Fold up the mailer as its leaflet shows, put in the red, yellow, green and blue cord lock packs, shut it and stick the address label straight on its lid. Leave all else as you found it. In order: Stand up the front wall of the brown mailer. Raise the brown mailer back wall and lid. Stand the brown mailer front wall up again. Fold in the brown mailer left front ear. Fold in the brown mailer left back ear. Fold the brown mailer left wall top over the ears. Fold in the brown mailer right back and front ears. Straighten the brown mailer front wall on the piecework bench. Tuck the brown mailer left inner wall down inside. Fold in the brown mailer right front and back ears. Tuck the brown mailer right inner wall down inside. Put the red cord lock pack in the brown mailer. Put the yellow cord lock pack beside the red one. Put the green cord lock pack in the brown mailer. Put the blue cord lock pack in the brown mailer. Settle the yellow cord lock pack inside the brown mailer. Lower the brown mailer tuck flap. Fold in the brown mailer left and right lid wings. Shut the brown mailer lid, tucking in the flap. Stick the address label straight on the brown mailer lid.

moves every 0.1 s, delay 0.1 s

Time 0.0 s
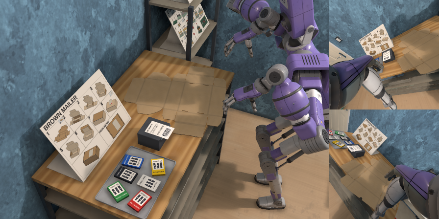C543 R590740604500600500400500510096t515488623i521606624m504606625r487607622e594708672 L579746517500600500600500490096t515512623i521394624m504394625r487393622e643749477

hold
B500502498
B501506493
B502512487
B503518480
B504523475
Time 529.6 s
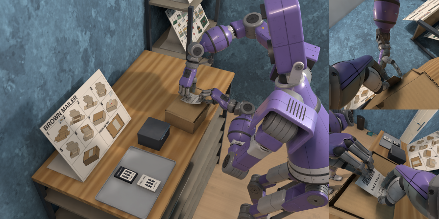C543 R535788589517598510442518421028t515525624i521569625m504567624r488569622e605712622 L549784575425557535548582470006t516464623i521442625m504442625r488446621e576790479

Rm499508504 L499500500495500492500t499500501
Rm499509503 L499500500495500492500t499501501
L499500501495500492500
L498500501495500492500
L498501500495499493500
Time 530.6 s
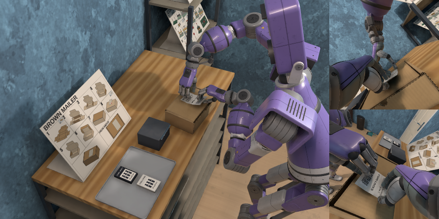C543 R535787589517598510442518421029t515525624i521569626m504568625r488569622e606712622 L549785575446581522569558457008t514465624i521442625m504441625r488441621e578789485

Ri500499500m499511504 L498500501495500492500t501501500e491494509
L499500501495500492500e492494509
L499500501495500493500e492494509
L498501501495500493500e493494509
Rm499512504 L499501501497500494500e493494507
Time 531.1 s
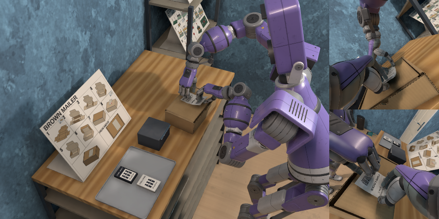C543 R535788589517598510442518421028t515525624i521569625m504568625r488569622e606712622 L549786575457589515576544452010t515466624i521441625m504441625r488440622e573786490

L500500500
L500500499499500499500e492496501
L501500499e490495500
L501500500e492496500
Rm499513504 L501501500e493496500
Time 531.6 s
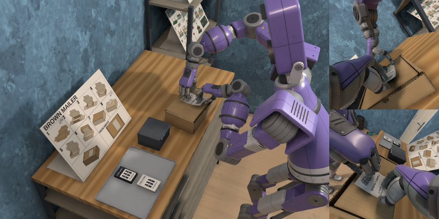C543 R535787589517598510442518421028t515525624i521569625m504568625r488569622e606712622 L550786575463592511579537450010t515466624i521441625m504441625r488440622e569783491

L501501499e493496500
L501500499e493496500
L501501499e493496500
Le493496500
L500501500
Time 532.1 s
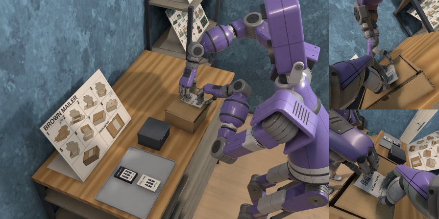C543 R535787589517598510442518421029t515525624i521569625m504568625r488569622e606712622 L550786574463592511579537451010t515466624i521441625m504441625r488440622e565781491

Rm500513505 L500500500
Rm500514505 L501500500
L501500500
hold
L500501500
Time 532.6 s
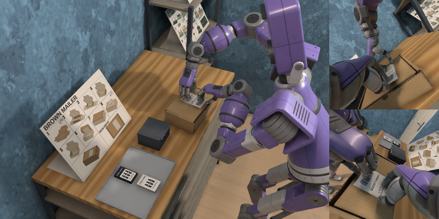C543 R535787589517598510442518421028t515525624i521569625m504568625r488569622e606712622 L551786574463592511579537450010t515466624i521441625m504441625r488440622e564781491

hold
hold
hold
Rm499515504
hold
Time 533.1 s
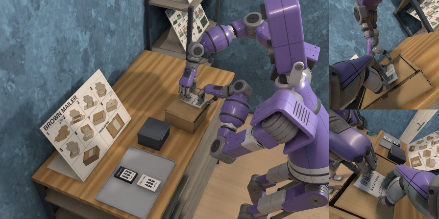C543 R535787589517598510442518421029t515525624i521569625m504568625r488569622e606712622 L551786574463592511579537450010t515466624i521441625m504441625r488440622e564781491

L498500500
hold
Rm499515504
L499501501
hold
L498500499501500500500
L492496492504502500500
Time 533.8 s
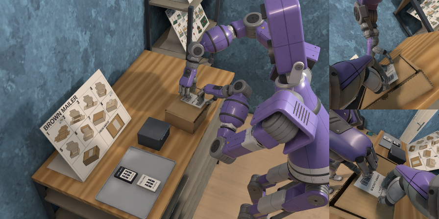C543 R535787589517598510442518421029t515525624i521569625m504568625r488569622e606712622 L551786574463592511579537451010t515466624i521441625m504441625r488440622e564781491

L485493485507503500500e486501474
Rm499515504 L482494482507503500500
L482497482505502500500
L482499482
L482501483
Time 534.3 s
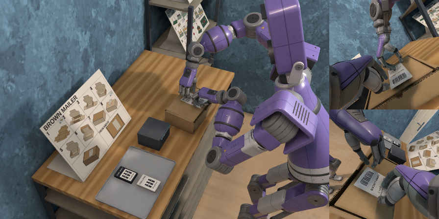C543 R535787589517598510442518421029t515525624i521569625m504569625r488569622e606712622 L543783565464591522576542451010t515466624i521441625m504441625r488440622e558782478

L481501483
Rm499516504 L481500482e490495478
L481500482
L482501483
L488505489
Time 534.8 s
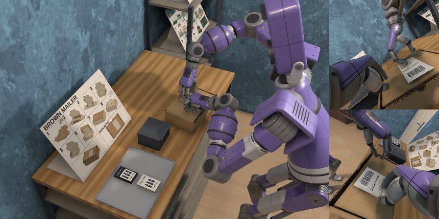C543 R535787589517598510442518421029t515525624i521569625m504569625r488569622e606712622 L533783555464591522576542451010t515466624i521441625m504441625r488440622e554780466

L493508495
L496509499
L498508501
L499507501
L500506501
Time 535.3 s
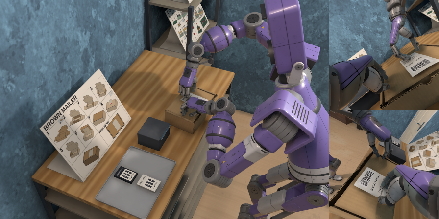C543 R535787589517598510442518421029t515525624i521569625m504569625r488569622e606712622 L531787553464591522576542451010t515466624i521441625m504441625r488440622e554780460

L499505501
L499505501
hold
Lt500502501
hold
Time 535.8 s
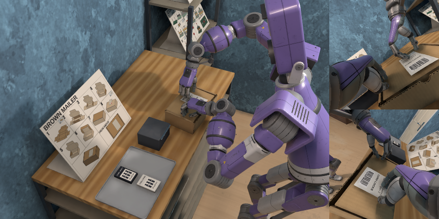C543 R535787589517598510442518421029t515525624i521569625m504569625r488569622e606712622 L531788553464590522576543451008t515464624i521441625m504441625r488440622e555780460

hold
R503506499503499501500 Lt500504501
R506506497504498504500
R509506495502499502500m500515504 Lt501505502
R510506494
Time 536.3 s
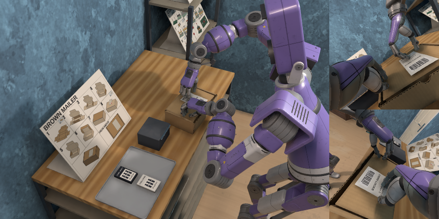C543 R536787589513598513442518421030t515525624i521569625m503571626r488569622e607710623 L531788553464591522576543451008t515464624i521441625m504441625r488440622e555780460

R511507494m501511503 Lt501505502
R512507494 Lt501506501
R513507494m502508503
R513507494m502507502
R514508493m502505502 Lt501506501
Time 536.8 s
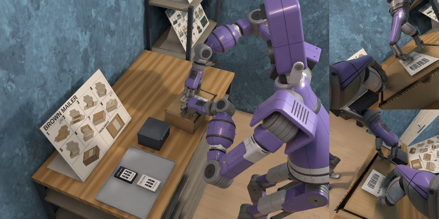C543 R541787586511598514441518421032t515525624i521569625m503574626r488569622e611709624 L531788553464590522576543451009t515465624i521441625m504441625r488440622e555780460

R514508492m502504502
R514507492m501504503 Lt501507502
R513506493m501503503
R513506494
R512506494m501504502
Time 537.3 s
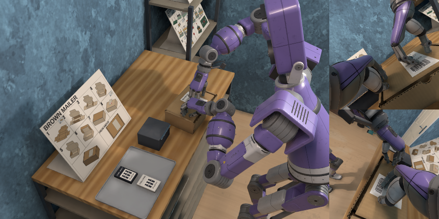C543 R547788582512598514441518421030t515525624i521569625m504571626r488569622e614707625 L531788553464590522576543452009t515465624i521441625m504441625r488440622e555780460

R511506495m500504502 Lt500507502
R510506495e504503502 Lt500508502
R508506496
R506506498
R504505499m501505502
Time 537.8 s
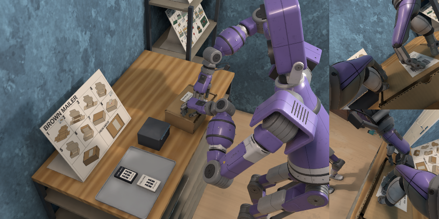C543 R551788579512598514442518421029t515525624i521569625m504569626r488569622e616707626 L531788553464590522576543452009t515465624i521441625m504441625r488440622e555781460

hold
Lt500509501
hold
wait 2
R502505497503499501500
R502505493504499504500m500506501 Lt500509502
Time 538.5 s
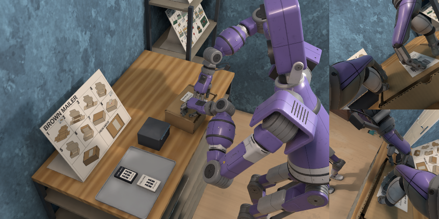C543 R551788579512598514442518421029t515525624i521569625m504569626r488569622e617707626 L530788553464590522576543452010t515466624i521441625m504441625r488440622e555781460

R501504491503499503500
R499504491502499501500i500502501
R497504492501499500500i500503501 Lt501509503
R496503492m499506502
R495503494i500505501
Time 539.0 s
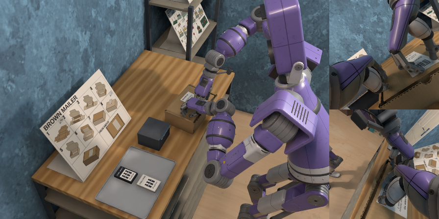C543 R551788575506598519442519421027t515525624i521565624m504568625r488569622e614705625 L531788553463590522576543452010t515466624i521441625m504441625r488440622e555781460

R493503496i500506501
R492503499i500506502m500506503
R490503503i501507502
R489504506
R489505507m499505502 Lt500510501
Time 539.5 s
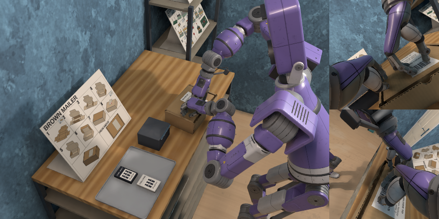C543 R547788574507598518442519421028t515525624i521567625m504570626r488569622e611705623 L531788553463590522576543452009t515465625i521441625m504441625r488440622e555781460

R489505508i500506501
R489505509
R489505509i499506501m499504501 Lt500511502
R489505509
R488505510m499503501
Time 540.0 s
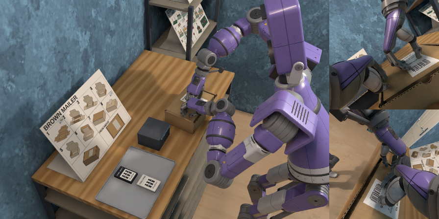C543 R542788577506598518442518420030t515525624i522569626m504571626r488569622e608706623 L530788553463590522576543452009t515465624i521441625m504441625r488440622e555781460

R489505509m500502501
R489505509e496507499
R489505509i499505500m500501500 Lt500511502
R489505509 Lt500512502
R489505509i499504500m500501500
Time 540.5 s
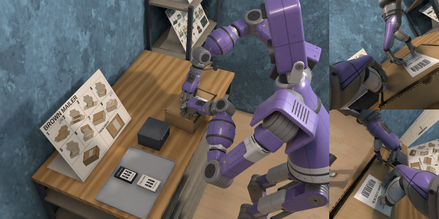C543 R535788581506598518442518420030t515525624i521570625m504571626r488569622e606708622 L530788553463590522576543452010t515466624i521441625m504441625r488440622e555780460

R489504509i499504501m500500501
R489504510
R489504510m500501500
R489505509i500502501
R491505509m500501500
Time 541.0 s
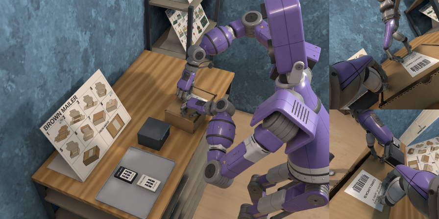C543 R530787585507598518442518420030t515525624i521570625m504569626r488569622e603709620 L530788553463590522576543452010t515465624i521441625m504441625r488440622e555780460

R493505510
R497505511m500499500
R501505511 Lt499512503
R504506513m500499500
R506507514
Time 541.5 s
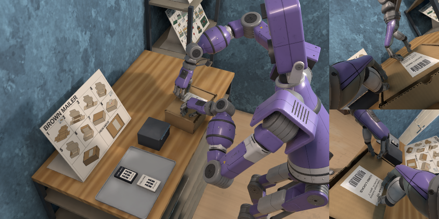C543 R528787588506598518442518420030t515525624i521571626m504570626r488569622e602710620 L530788553463590522576543452010t515466624i521441625m504441625r488440622e555780460

R508508514i499499500 Lt499513502
R509508514i500497500
R509508514i500495500e508505505
R509508515i500490499 Le498500499
R510509515i500484499
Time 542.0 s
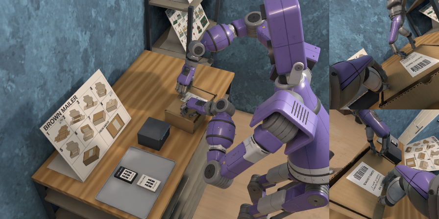C543 R530786594505599517442516420036t515525624i521583627m504569626r488569622e607711623 L530788553463590523576543452009t516465624i521441625m504441625r488440622e555781460

R510508512i500485498
R510507505i500492499 Lt498511501
R510505501i500496499 Lt498511501
R511504497i501500500
R512504494i500502500e505492501
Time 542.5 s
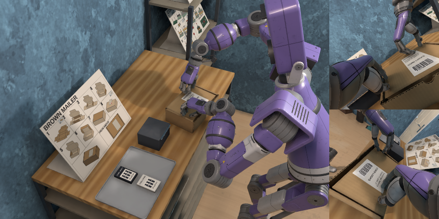C543 R536788597506598518442518421025t515525624i521562624m504568625r488569622e611711624 L531788554464590523576543452011t516467624i521441625m504441625r488440622e554780460

R512503492i500504501 Lt498510502
R511503492i500506501 Lt499508502
R511504492i500508501m501504501 Lt501507502
R511504492i500509502 Lt502506501
R512505492i501509502m501505501 Lt503506501
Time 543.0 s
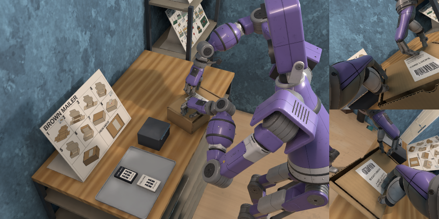C543 R541788594506598519442519421024t515525624i521563624m504566624r488569622e614707625 L531787553464590522576543452013t512469625i521441625m504441625r488440622e554779460

R512505493i501509502m500504501 Lt504505501
R512505493i501509502m500504501
R512505493i501509502m500503501 Lt505504502
R512505493
R512505493i501508502m500501501 Lt506503501
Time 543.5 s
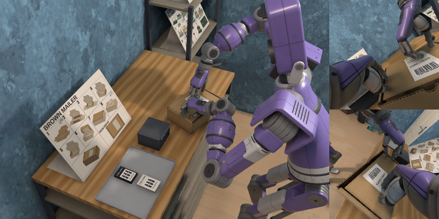C543 R547788590506598519442518421029t515525624i521568625m504571625r488569622e618706626 L531787553464591522576542451012t512468625i521441625m504441625r488440622e554779460

R512505493m500500501 Lt506503501
R512506494m500499501
R512506494m500498500 Lt506503501
R513506494m500498499e506503502 Lt506503501
R513506493 Lt506503501
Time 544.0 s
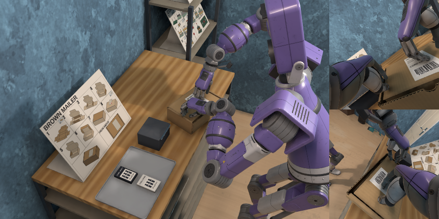C543 R552788586506598518442518421030t515525624i521569625m504570626r488569622e621704627 L531788553464591522576542451011t514467624i521441625m504441625r488440622e554779460

R512506494
R508506497i502506501
R505506499 Lt505504501
hold
hold
R505500499
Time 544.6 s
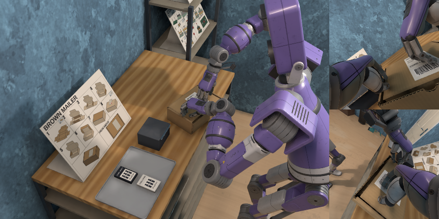C543 R556788584506598518442518421029t515525624i521569625m504569625r488569622e624705628 L531788553464591522576542451010t516465624i521441625m504441625r488440622e554780460

R508496497500500498500i501505501
R509494494500501498500i501502501 Lt503505502
R511494493499502498500i499496500
R514496492498502498500i499495499 L500505501
R517498491498502498500i499496499
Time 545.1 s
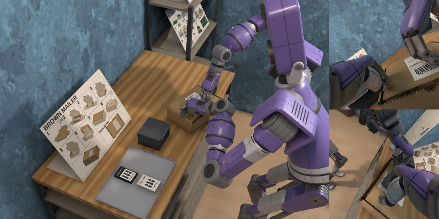C543 R560786581509598518441519422031t515525624i522573627m504569625r488569622e626703628 L531788553464590522576543451009t516465625i521441625m504441625r488440622e554780460

R518499490498502498500 Lt502506501
R518498491498502497500
R517498491498502497500
R517499490498502497500e510504502 Lt502507501
R516499491499502498500 Lt501507501
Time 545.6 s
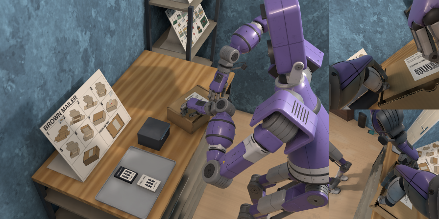C543 R570784576513598514439519423029t515525624i521569626m504569625r488569622e632703629 L531788553464590522576543452009t516465624i521441625m504441625r488440622e554780460

R515501492499502498500
R514504493
R512507494499501499500
R509509495e508517503 Lt501507502
R506510498e510526503 Le500502500
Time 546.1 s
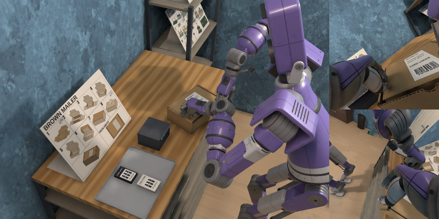C543 R579785571516598511437519425029t515525624i521569626m504569625r488569622e637705630 L531788553464590522576543452009t516465624i521441625m504441625r488440622e554779460

R504511501
R502512502e504510501
R501513501
R498511502 Lt501507502
R496508504e494497500 Lt500507502
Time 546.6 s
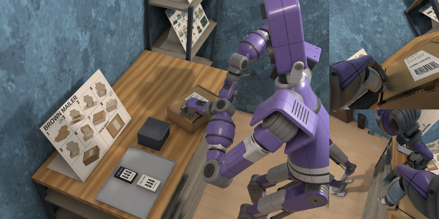C543 R581791571517598511437519425029t515525624i521569626m504569625r488569622e639714630 L531788553464590522576543452010t516465624i521441625m504441625r488440622e554780460

R494503506
R493500506
R493500506
R494501506 Lt500508502
R493501506
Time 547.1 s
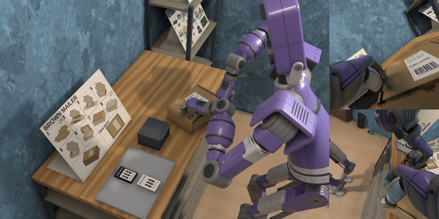C543 R578793574517598511437519425029t515525624i521569626m504569625r488569622e637713630 L531788553464590522576543452009t515465624i521441625m504441625r488440622e554780460

R492500507 Lt500509502
R492500507
R493500507 Lt500511502
R493500506r499501500
R493500506
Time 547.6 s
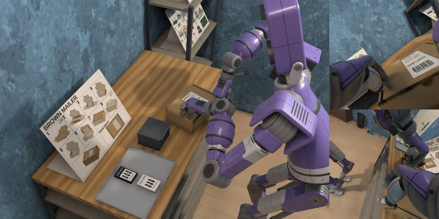C543 R575793577517598511437519425029t515525624i521569626m504569625r488569621e636713630 L530788554463590522576543452008t515463624i521441625m504441625r488440622e554780460

R493501506 Lt500512502
R494501506
R495501505e495495499 Lt500513502
R495501504r499502501
R496501503
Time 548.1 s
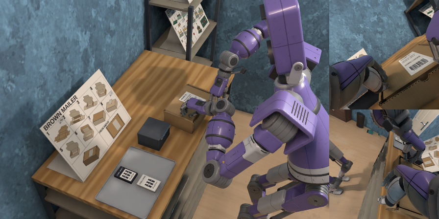C543 R571794580516598511437519425029t515525624i521569626m504569625r488569621e634711630 L530788553463590522576543452009t515464624i521441625m504441625r488440622e554780460

Re496497499
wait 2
Lt501513502
hold
Rr499502500
R500501501 L501504500
R503500499 L501502500
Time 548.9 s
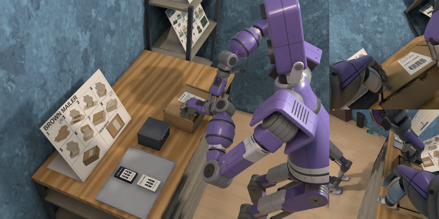C543 R571794581516598511437519425029t515525624i521569626m504569625r487569622e633710630 L530788553463590522576543452010t515466624i521441625m504441625r488440622e554780460

R506498497 L501498500
R508493497 L500494499
R509487499r501499500 L499489498t500507502
R508482503 L499484497t500500501
R507481506 L500483496t500491499
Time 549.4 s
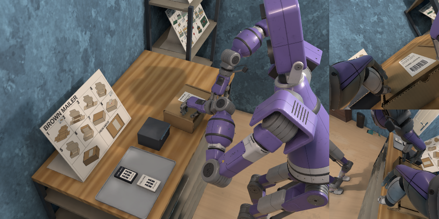C543 R574791580516598511437519425029t515525624i521569626m504569625r487571622e637709630 L530785553464591522576542451021t516477626i521441625m504441625r488440622e553779461

R504488504r500499500 L500489497t499490498
hold
hold
Lt500499500
hold
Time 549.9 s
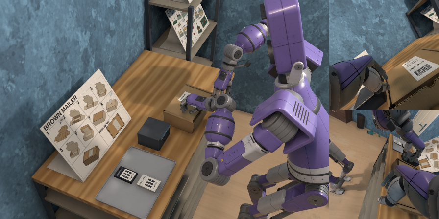C543 R576785581516598511437519425029t515525624i521569626m504569625r487569622e642709630 L530780552464591522577542451011t515467624i521441625m504441625r488440622e552778461

hold
hold
L501499500
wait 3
R501494509499502501500t500494500i500505500m500506500r500506500 L499495495503500504500t500505500i500494500m500494500r500494500
R503488517498504503500t500488500i500511500m500511500r500512500 L498490491505500508500t500511500i500489500m500489500r500490500
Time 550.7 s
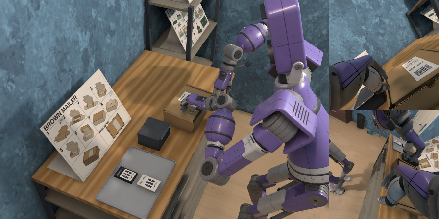C543 R576785581517598511437519425029t515525624i521569626m504569625r487569622e641709630 L530780552464591522576542451010t515466625i521441625m504441625r488440622e552778462

R504486519498504504500t500484500i500515500m500515500r500514500 L498489490506500509500t500515500i500484500m500485500r500489500
R504486519499504503500t500483500i500517500m500516500r500516500 L498490490506500509500t500517500i500483500m500483500r500488500e499497482
R504486520499505503500t500483500i500517500m500517500r500517500 L497490490506500510500t500518500i500483500m500483500r500486500
R504487519498505503500t501483500i500517500m500517500r500518499 L497489491506500510500t500518500i500483500m500483500r500483501
R503486519498504503500t501484498i500515498m500516499r500513499 L498489491506500509500t500518500i500483500m500483500r500481500
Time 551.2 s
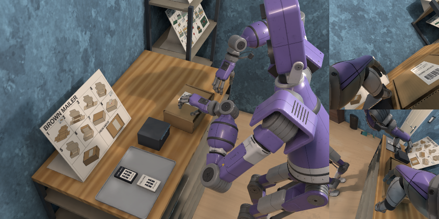C543 R577778591511599507430512430074t514503624i521592626m504591626r487592622e656713629 L528774547449580531568560457054t515487625i521418625m504418626r488423622e552777452

R503485519499504503500r500510499 L498489490506500509500t500517499i500484500m500483500r500480499
R503486519499504503500m500505499 L497489490506500509500t500513498i500488499m500487500r500483499
R503486520498504504500 L497489490506500510500
R504486520498505504500t500499500r500501500 L497490491506500510500
R504488518499504503500 L497491492506500509500
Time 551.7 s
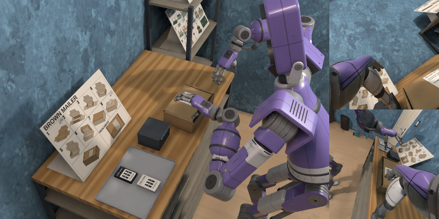C543 R579770602504600502424505435096t515487623i521607624m504607625r487607621e666718626 L527767542436566540555576465096t515511623i521395624m504395626r488394622e554777443

R502493512 L498495495e500496491
R500498504500501500500 L499498498501500502500
hold
hold
hold
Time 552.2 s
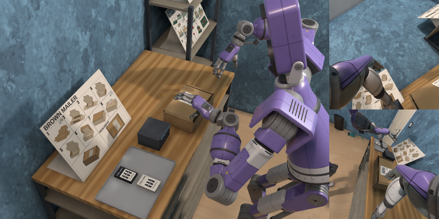C543 R579766607501600501421502439096t515487623i521607624m504607625r487608621e669720625 L526764540430557543548582469096t515512623i521395625m504394626r488393622e555775439

R500497500 L500497501e507505502
R499490500e500492500 L500490501e523509503
R499482500500500501500e500482500 L500481500501500501500e535506503
R499474500e501476499 L500474500e539501505
R500471499500500501500e501473499 L500471499e537497509
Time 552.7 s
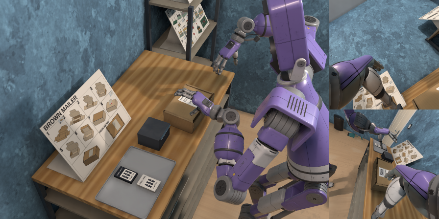C543 R579760607501600501421501439096t515487623i521607624m504607625r487608621e669716625 L526757540430557544548582469096t515512623i521395625m504394626r488393622e563778440

R500474500e501471499 L500475499500499501500e530492507
R501481500e501469499 L501480500e525487505
R500480500e501464499 L500480500e524485505
R500480499e500456498 L500480500e525484505
R500481500e499448497 L500482500e527485507
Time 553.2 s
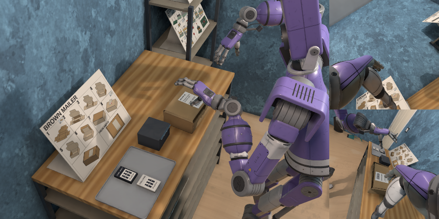C543 R579748607500600501421500438096t515487623i521607624m504607625r487608621e670699624 L526744540429556543547583470096t515512623i521395625m504394626r488393622e579772444

R500483500e495440494 L501484500e530487509
R500489501500500499500e489438492 L500490500500500499500e532488509
R500499501500500498500e486453493 L500501500499500498500e531494510
R500504500 L500505500e520500507
hold
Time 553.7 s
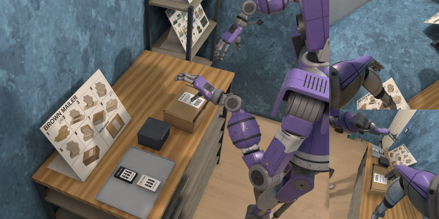C543 R579741607502600501421502438096t515487623i521607624m504607624r487608621e666669621 L526739540430558543548582469096t515512623i521395625m504394626r488393622e595766449

hold
hold
R499499500500500500500
hold
R500499500
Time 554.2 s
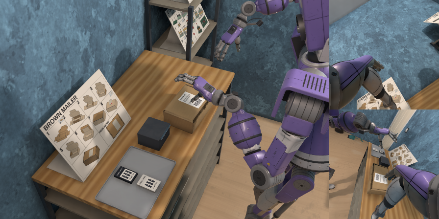C543 R579742607502600501421502438096t515487623i521607624m504607624r487608621e665669621 L526739540430557543548582469096t515512623i521395625m504394626r488393622e597766449

hold
hold
hold
hold
hold
